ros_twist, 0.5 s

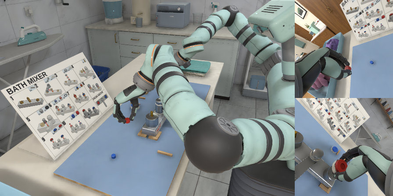R 538 -69 160, 0 0 -100, 100 0 0, 35, tips 12 14 105, 21 61 106, 5 62 105. L 542 293 212, 0 0 -100, -79 -61 0, 10, tips 13 -28 104, 20 -49 105, 5 -50 105. Base. Camera 264 759 587, 36 -79 -50, -92 -40 -3

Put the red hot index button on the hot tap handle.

right_twist: {linear: {x: 0.018, y: 0.160, z: 0.006}, angular: {x: -0.01, y: 0.01, z: 0.64}}
right_gripper: {position: 0.020}
right_thumb: {thumb_x: 0.000, thumb_y: 0.000, thumb_z: 0.000}
right_index: {index_x: 0.000, index_y: 0.000, index_z: 0.000}
right_middle: {middle_x: 0.000, middle_y: 0.000, middle_z: 0.000}
left_twist: {linear: {x: 0.000, y: 0.000, z: 0.000}, angular: {x: 0.00, y: 0.00, z: 0.00}}
left_gripper: {position: 0.000}
left_thumb: {thumb_x: 0.000, thumb_y: 0.000, thumb_z: 0.000}
left_index: {index_x: 0.000, index_y: 0.000, index_z: 0.000}
left_middle: {middle_x: 0.000, middle_y: 0.000, middle_z: 0.000}
cmd_vel: {linear: {x: 0.000, y: 0.000}, angular: {z: 0.000}}
